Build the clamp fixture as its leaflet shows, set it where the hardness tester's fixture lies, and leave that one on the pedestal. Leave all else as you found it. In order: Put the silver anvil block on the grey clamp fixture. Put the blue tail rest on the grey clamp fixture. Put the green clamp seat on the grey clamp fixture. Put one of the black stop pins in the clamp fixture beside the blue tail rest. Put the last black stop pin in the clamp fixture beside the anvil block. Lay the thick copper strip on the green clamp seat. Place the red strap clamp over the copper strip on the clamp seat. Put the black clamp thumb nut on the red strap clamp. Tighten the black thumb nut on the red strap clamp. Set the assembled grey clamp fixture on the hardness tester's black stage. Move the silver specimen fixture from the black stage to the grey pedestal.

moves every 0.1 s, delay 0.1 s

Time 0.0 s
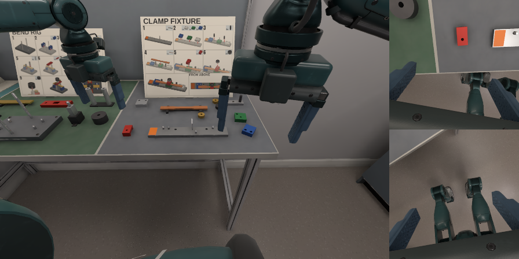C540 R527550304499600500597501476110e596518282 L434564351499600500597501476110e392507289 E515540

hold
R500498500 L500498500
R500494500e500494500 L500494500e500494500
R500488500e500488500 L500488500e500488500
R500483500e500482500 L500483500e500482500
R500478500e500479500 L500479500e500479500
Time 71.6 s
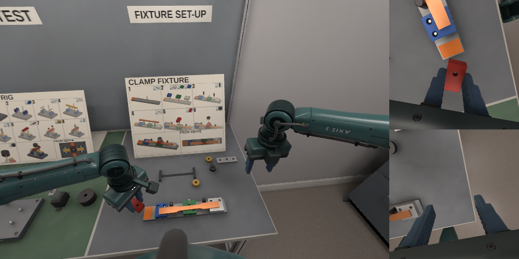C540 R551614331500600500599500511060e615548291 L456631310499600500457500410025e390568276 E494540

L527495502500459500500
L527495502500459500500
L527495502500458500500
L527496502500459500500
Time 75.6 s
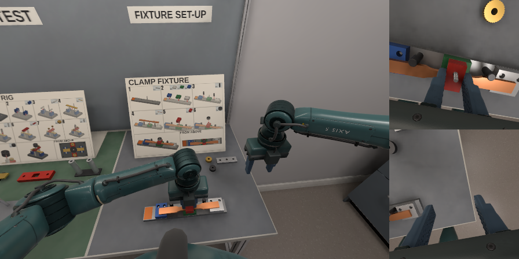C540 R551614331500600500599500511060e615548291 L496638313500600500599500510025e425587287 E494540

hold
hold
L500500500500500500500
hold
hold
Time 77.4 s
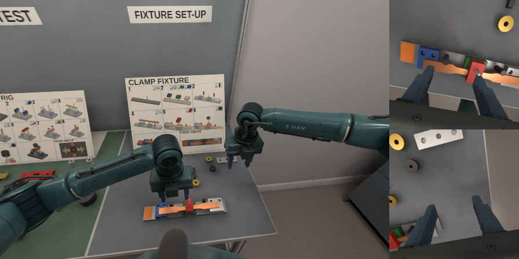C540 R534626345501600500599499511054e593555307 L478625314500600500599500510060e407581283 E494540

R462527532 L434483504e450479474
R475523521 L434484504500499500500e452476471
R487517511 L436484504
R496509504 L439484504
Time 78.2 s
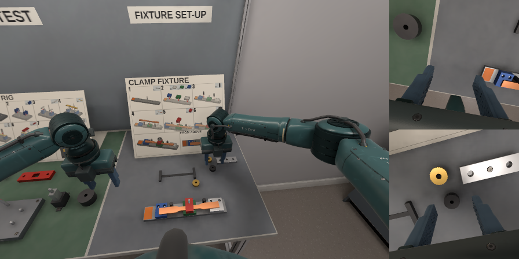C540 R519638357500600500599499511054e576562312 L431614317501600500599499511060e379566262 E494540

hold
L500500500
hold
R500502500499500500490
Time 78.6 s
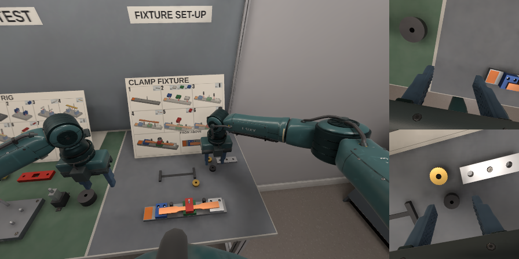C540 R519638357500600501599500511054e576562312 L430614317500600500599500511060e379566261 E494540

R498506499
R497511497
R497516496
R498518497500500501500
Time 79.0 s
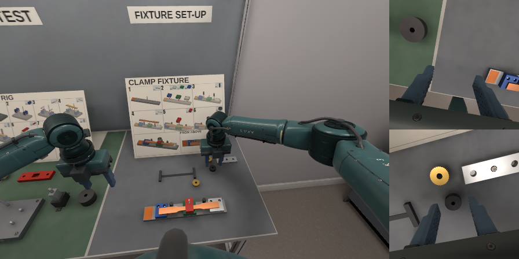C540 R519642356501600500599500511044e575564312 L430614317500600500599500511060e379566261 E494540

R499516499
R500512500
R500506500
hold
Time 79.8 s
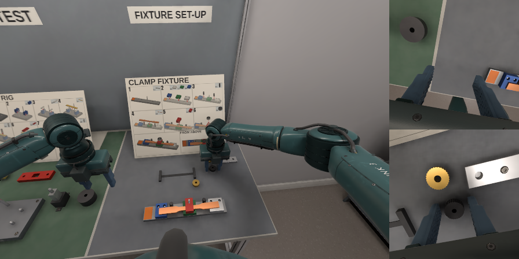C540 R518647356499600500599501511032e574566311 L430614317500600500599500511060e379566261 E494540

hold
hold
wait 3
R500492500
R499483498
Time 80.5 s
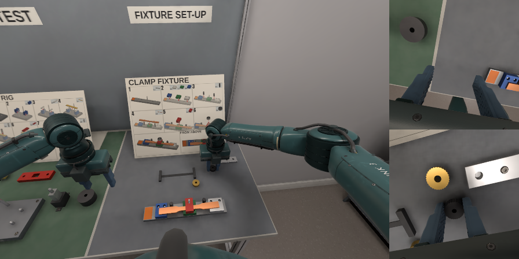C540 R518647356499600500599501511027e574566311 L430614317500600500599500511060e379566261 E494540

R493471489
R486467475
R477471461
R472480451500500499500
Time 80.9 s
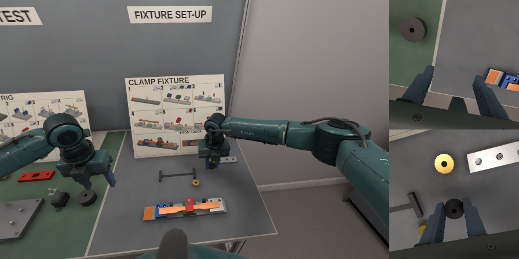C540 R514635349499600500599501511027e578560312 L430614317500600500599500511060e379566261 E494540

R469486446
R468487445
R470488448
R473490454
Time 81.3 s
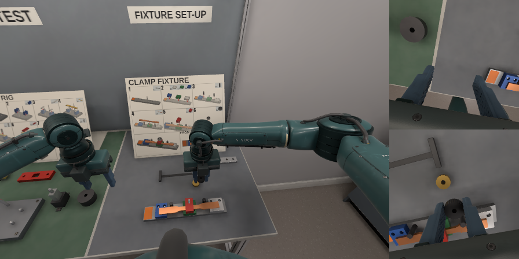C540 R502629326500600500599500511027e574560313 L430614317500600500599500511060e379566262 E494540

R481498467
R490505482
R496506493
hold
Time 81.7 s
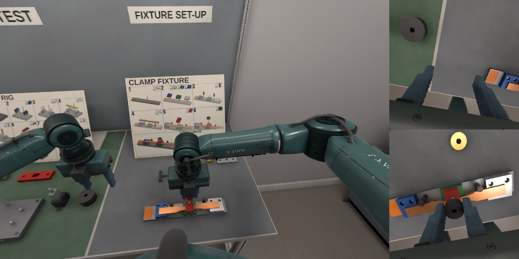C540 R495628314500600499599500511027e570561313 L430614317500600500599500511060e379566262 E494540

hold
hold
R500501501
R500503500501500500500
R500505500
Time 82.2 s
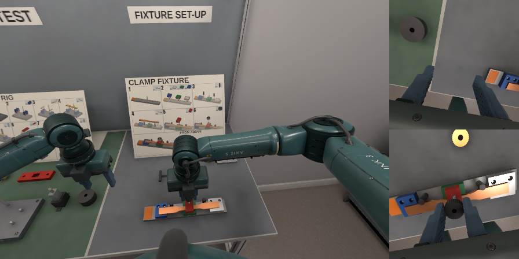C540 R495629314500600499599500511027e570562313 L430614317500600500599500511060e379566261 E494540

R500505500
R500504500
R500503501
R500504501
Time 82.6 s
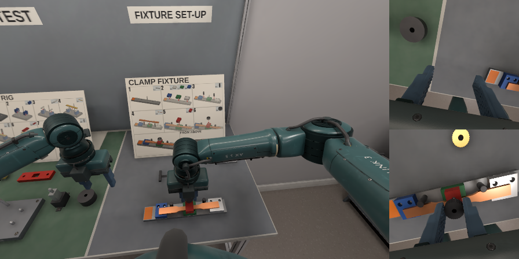C540 R495631314500600500599500511027e570562313 L430614317500600500599500511060e379566261 E494540

R500505500
R500505499
R500505500
R500506500
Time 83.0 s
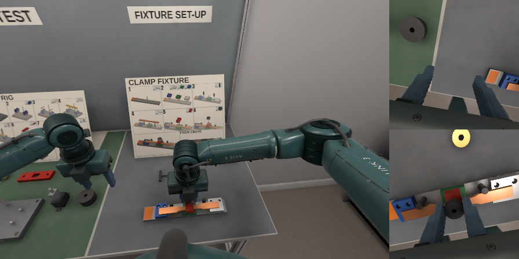C540 R495632314500600500599500511027e569563313 L430614317500600500599500511060e379566261 E494540

R500505500
R500503500
hold
hold
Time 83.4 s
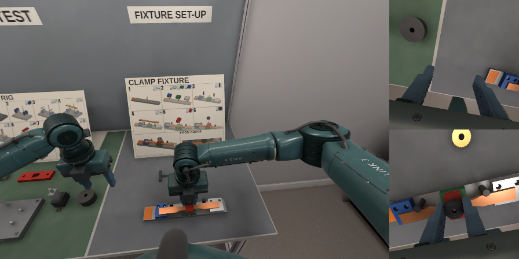C540 R495634314500600500599500511027e569564313 L430614317500600500599500511060e379566262 E494540

R500501500500523500500
R500501500501547500500
R499501500501557500500
R499501500501558500500
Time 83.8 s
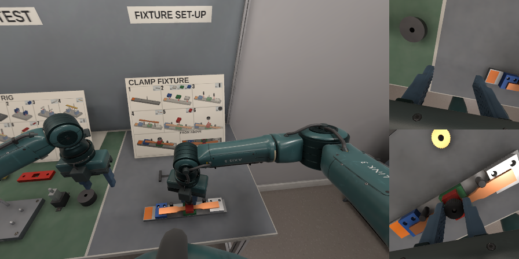C540 R495634314500600500592500461027e570567312 L430614317500600500599500511060e379566262 E494540

R499501500501559500500
R499501500501559500500
R499501500501559500500
R499501500501558501500
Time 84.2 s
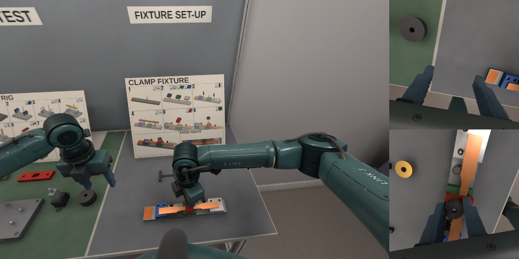C540 R495634314501600500541500409027e570571310 L430614317500600500599500511060e379566262 E494540

R499501500501558501500
R499501501501559500500
R499501501501559500500
R499501501502559500500
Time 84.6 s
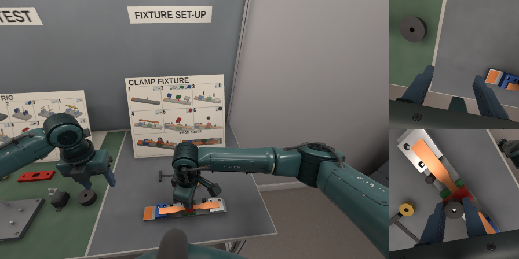C540 R495634314500600499451500413027e570578307 L430614317500600500599500511060e379566262 E494540

R499501501502558500500
R500501501502559500500
R500501501502558500500
R500501501501559500500
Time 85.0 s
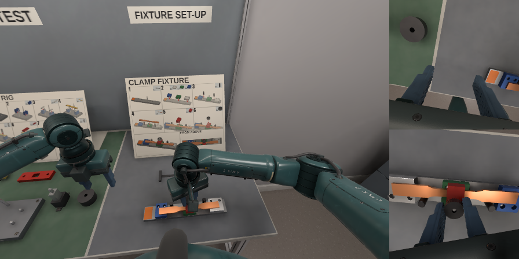C540 R495634314500600500405500467027e570582304 L430614317500600500599500511060e379566262 E494540

R500501501501559499500
R501501501501559499500
R501501501501559499500e498509493
R501501500501558499500
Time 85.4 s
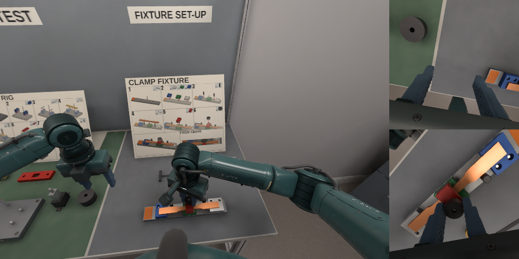C540 R495634314500600500413500549027e568589300 L430614317500600500599500511060e379566262 E494540

R501501500501558499500
R501501500501551499515
R501501500500511500507
R500501500500469500500
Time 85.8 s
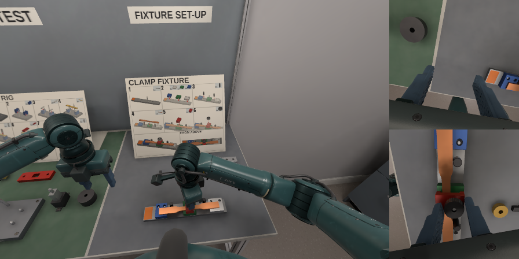C540 R495635314500600500464500593039e567594296 L430615317500600500599500511060e379567262 E494540

R500500501500446500500
R500500500499442500500
R499499500499441500500
R499499500499441500500
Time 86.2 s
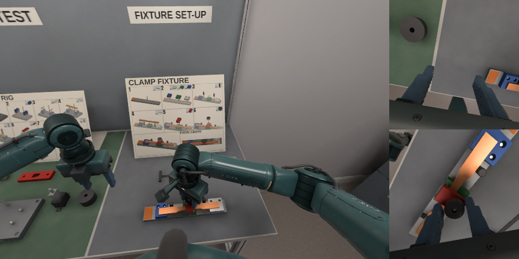C540 R495635314500600500407500538034e569587301 L430615317500600500599500511060e379567261 E494540

R500500500499442500500
R500500500499441500500
R500500500499442500500
R500499501499441500500
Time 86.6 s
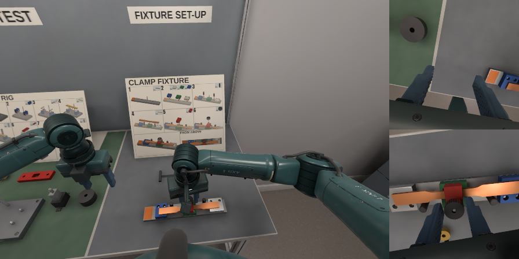C540 R495635314500600501406501466034e570582305 L430615317500600500599500511060e379567261 E494540

R500499500499441500500
R500500500499442500500
R500500500499441500500
R500500500499441500500
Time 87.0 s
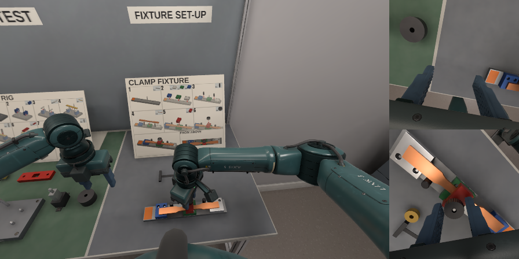C540 R495635314500600501473501404034e570574309 L430615317500600500599500511060e379567261 E494540

R500500500499441500500
R500500500499441500500
R499499500499442500500
R499499500499441500500
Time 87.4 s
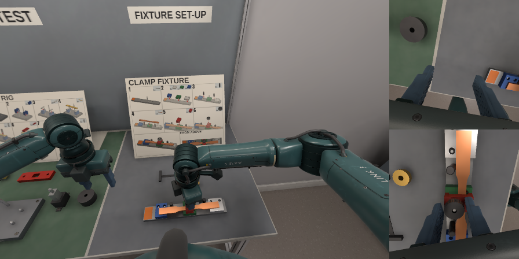C540 R495635314500600501554501416034e570568311 L430615317500600500599500511060e379567261 E494540

R499500500499441500500
R500500500499441499500
R500500500499442499500
R500500501499442500500
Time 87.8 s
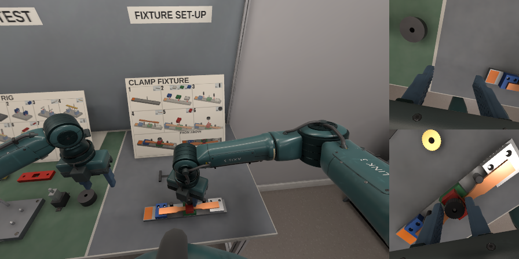C540 R495635314500600500597500475034e569564313 L430615317500600500599500511060e379567261 E494540

R500500500499441500500
R500500500499441500500
R500500500499441500500
R500500500499441500500
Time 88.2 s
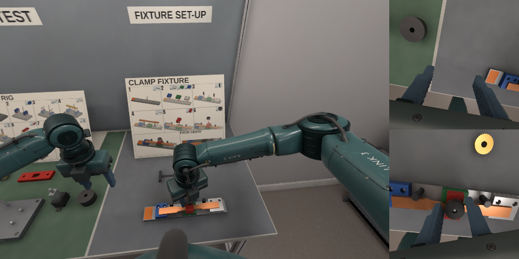C540 R495635314500600500577500564034e568559314 L430615317500600500599500511060e379567261 E494540

R500500500499441500500
R500499500499445500500
R500500500500465500500
R500500500
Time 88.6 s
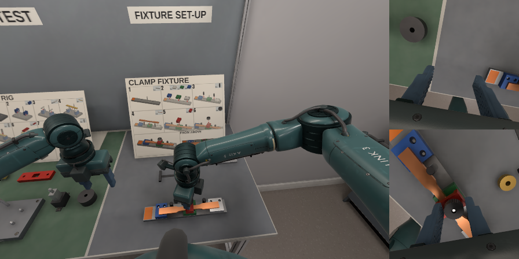C540 R495635314500600500519500598034e567556315 L430615317500600500599500511060e379567261 E494540

hold
R500499500500500500500
R500500500
hold
R500500500500504500466
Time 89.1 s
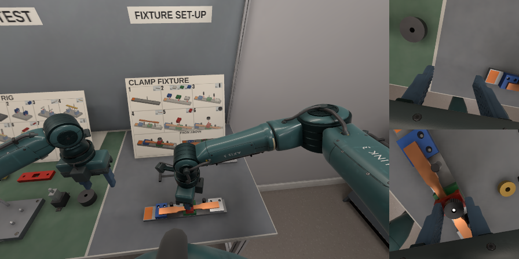C540 R495635314500600500514500599034e567555315 L430615317500600500599500511060e379567261 E494540

R500500500500523500500
R500500500501545500500
R500500501501557500500
R500500501501558500500
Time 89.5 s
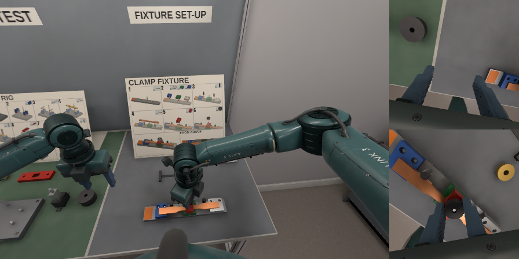C540 R495635314500600500562500578027e567558315 L430615317500600500599500511060e379566261 E494540

R500500500501558500500
R500500500501558500500
R500500500501558500500
R500500500501558500500
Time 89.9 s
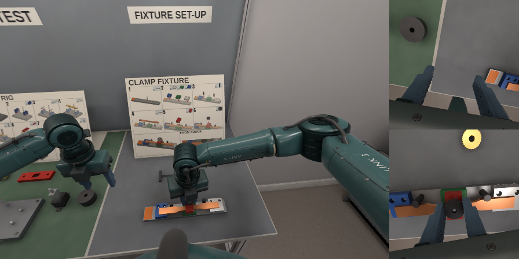C540 R495635314500600500600500506026e569562313 L430615317500600500599500511060e379566261 E494540

R500500500501558500500
R499500500501559500500
R499500500501559500500
R499500500501559500500
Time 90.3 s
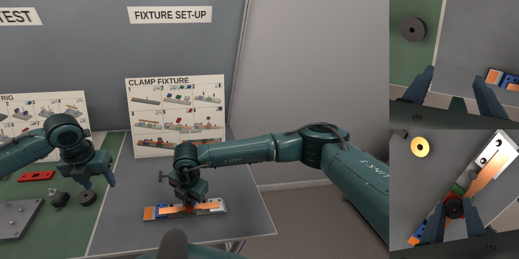C540 R495635314500600500578500438026e569565312 L430615317500600500599500511060e379567261 E494540

R499501500501558500500
R499501500501559500500
R499501501502559500500
R499501501502558500500
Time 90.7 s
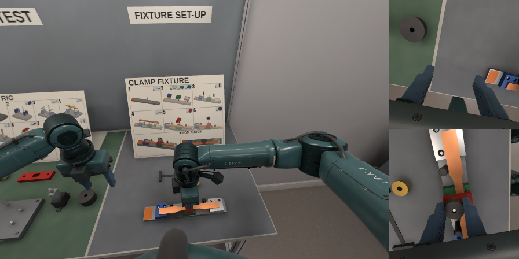C540 R495635314500600499495499400026e570572310 L430615317500600500599500511060e379566262 E494540

R499501501502558500500
R499501501502559500500
R499501501502558500500
R500501501502559500500
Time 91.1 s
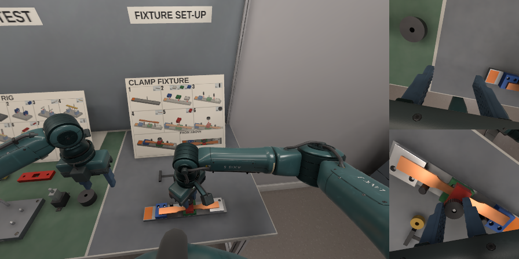C540 R495635314500600499423500436026e570577307 L430615317500600500599500511060e379567262 E494540

R500501501501558499500
R500501501501558499500
R500501501502559499500
R500501501502558499500e496519488
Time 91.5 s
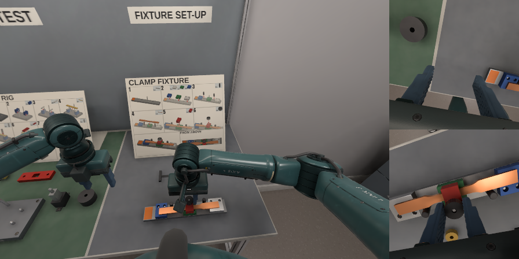C540 R495635314499600499400499505026e570582304 L430615317500600500599500511060e379567262 E494540

R501501501501558499500
R501501501501558499500
R501501501501559499500
R501501500501551499514
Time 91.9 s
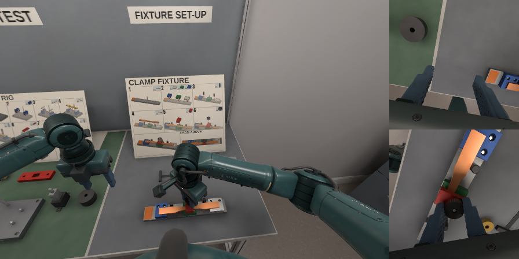C540 R495635314500600500437500577026e568590299 L430615317500600500599500511060e379567262 E494540

R501501500500512500508
R500501500500469500500
R500500501500445500500
R500500500499441500500
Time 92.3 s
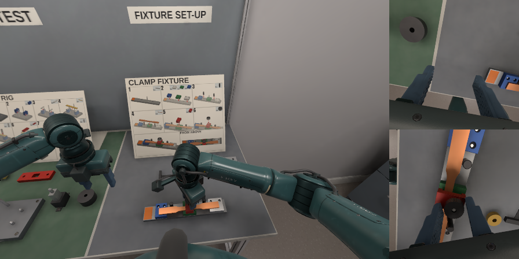C540 R495635314500600500428500570034e568589299 L430615317500600500599500511060e379566261 E494540

R500500500499441500500
R500500500499442500500
R500499500499442500500
R500499500499442500500
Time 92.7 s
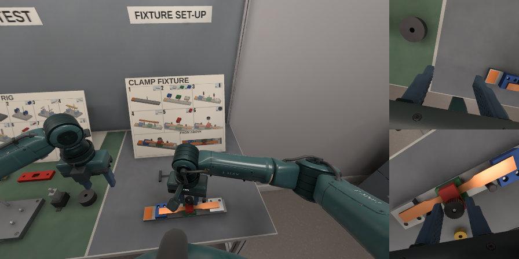C540 R495635314500600500400500504034e569584303 L430615317500600500599500511060e379567261 E494540

R499500500499441500500
R499500500499441500500
R500500500499441500500
R500500500499442500500
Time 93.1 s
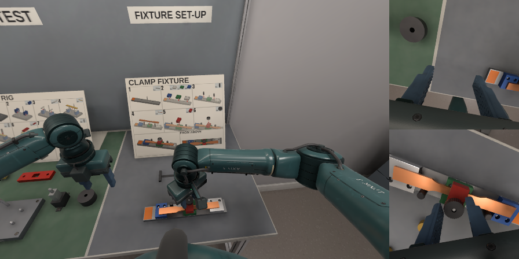C540 R495635314500600501439501421034e570576308 L430615317500600500599500511060e379567261 E494540

R500500500499442500500
R500499500499441500500
R500499500499441500500
R500500500499442500500
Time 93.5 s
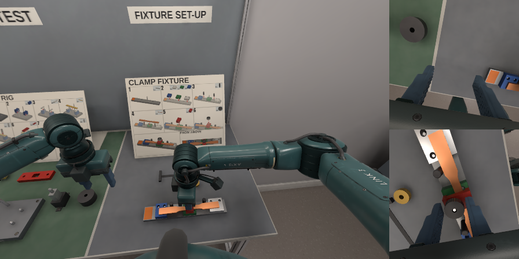C540 R495635314500600501519501402034e570570311 L430615317500600500599500511060e379567261 E494540

R500500500499442500500
R500500500499442500500
R499500500499441500500
R499500500499441500500
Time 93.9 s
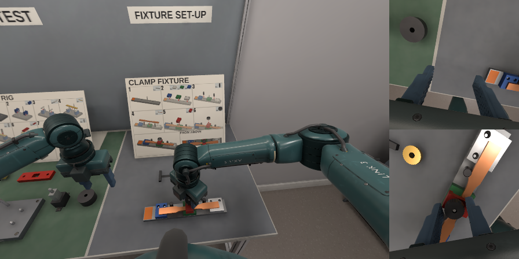C540 R495635314500600500586501449034e569565312 L430615317500600500599500511060e379567261 E494540

R500500500499442499500
R500499500499441499500
R500500500499441500500
R500500500499441500500
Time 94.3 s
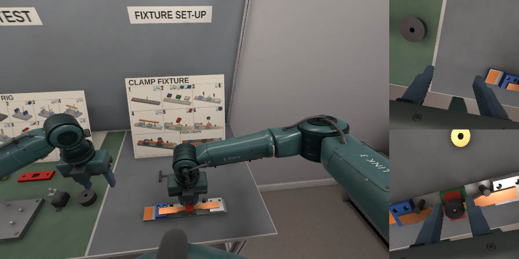C540 R495635314500600500595500531034e568560314 L430615317500600500599500511060e379567261 E494540

R500500500499442500500
R499499500499442500500
R500500500499441500500
R500500500499445500500
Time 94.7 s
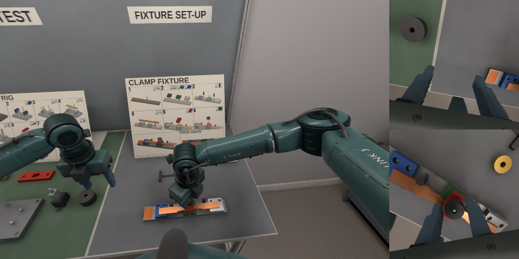C540 R495635314500600500550500586034e567557315 L430615317500600500599500511060e379567261 E494540

R500500500500464500500
R500500501500486500500
R500500500
hold
